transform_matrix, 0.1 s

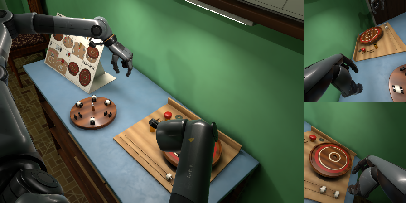R 506 -261 165, 0 0 -100, 100 -7 0, 20, tips 17 21 124, 26 71 125, 6 44 75, -13 40 67. L 585 274 164, -1 0 -100, -62 78 0, 20, tips 17 -21 123, 26 -71 125, 6 -44 75, -13 -40 66. Base. Camera 126 -526 776, 47 59 -65, 80 -60 4
right matrix: 0.069 0.998 0.003 0.506 0.998 -0.069 0.002 -0.261 0.002 0.003 -1.000 0.165; gripper: 0.020; thumb: 0.017 0.021 0.124; index: 0.026 0.071 0.125; middle: 0.006 0.044 0.075; ring: -0.013 0.040 0.067
left matrix: -0.781 -0.625 -0.008 0.585 -0.625 0.781 0.000 0.274 0.006 0.005 -1.000 0.164; gripper: 0.020; thumb: 0.017 -0.021 0.123; index: 0.026 -0.071 0.125; middle: 0.006 -0.044 0.075; ring: -0.013 -0.040 0.066
base: 0.000 0.000 0.000

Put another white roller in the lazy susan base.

right matrix: 0.095 0.995 0.003 0.493 0.995 -0.095 0.002 -0.266 0.002 0.003 -1.000 0.112; thumb: 0.016 0.021 0.124; index: 0.025 0.071 0.125
left matrix: -0.717 -0.697 0.001 0.618 -0.697 0.717 -0.001 0.279 0.000 -0.001 -1.000 0.185; gripper: 0.021; index: 0.026 -0.072 0.125; middle: 0.006 -0.043 0.075; ring: -0.013 -0.041 0.066
